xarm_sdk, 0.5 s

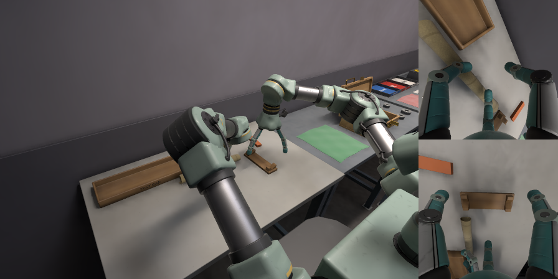R 544 -229 93, 0 0 -100, -88 47 0, 142, tips 0 -83 146, 71 41 147, -71 41 146. L 638 -21 79, 64 -2 -77, 76 -3 64, 68, tips 0 42 146, 36 -21 147, -37 -21 147. Base. Camera 47 394 618, 68 -48 -55, -56 -83 2
right.set_servo_cartesian([544.0, -228.6, 92.8, -180.0, 0.1, -118.3])
right.set_gripper_position(850)
right.move_thumb(0.0, -82.6, 146.2)
right.move_index(71.5, 40.9, 146.5)
right.move_middle(-70.8, 40.7, 146.3)
left.set_servo_cartesian([637.5, -20.5, 79.4, 139.9, -0.1, 88.2])
left.set_gripper_position(405)
left.move_thumb(0.0, 42.1, 146.5)
left.move_index(35.9, -20.6, 146.9)
left.move_middle(-36.7, -20.9, 146.5)
base.move(0.0, 0.0, 0.0)

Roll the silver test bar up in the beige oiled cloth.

right.set_servo_cartesian([543.9, -228.7, 92.9, -180.0, 0.1, -118.3])
right.move_thumb(0.0, -83.3, 146.1)
right.move_index(71.4, 40.8, 146.6)
right.move_middle(-70.7, 40.8, 146.4)
left.set_servo_cartesian([623.7, -20.1, 79.7, 157.3, -0.4, 88.1])
left.set_gripper_position(404)
left.move_index(36.0, -20.5, 146.8)
left.move_middle(-36.3, -20.7, 147.1)
base.move(-0.1, -0.2, 0.0)
